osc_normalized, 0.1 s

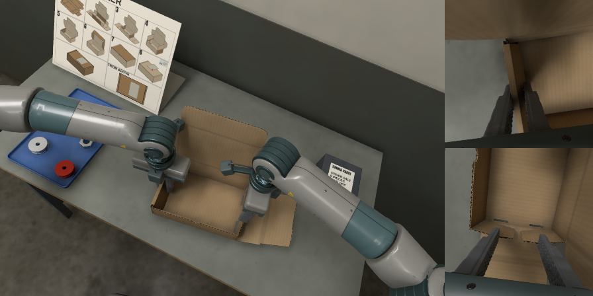R 541 -271 84, 0 -1 -100, 100 -6 0, 67. L 553 -42 40, 0 -3 -100, -7 -100 3, 18. Camera 266 -156 806, 51 -2 -86, 20 -97 14

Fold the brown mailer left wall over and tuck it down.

[0.000, -0.001, 0.000, 0.000, 0.000, 0.000, -0.06, -0.002, -0.005, 0.007, -0.002, -0.009, -0.003, 0.87]
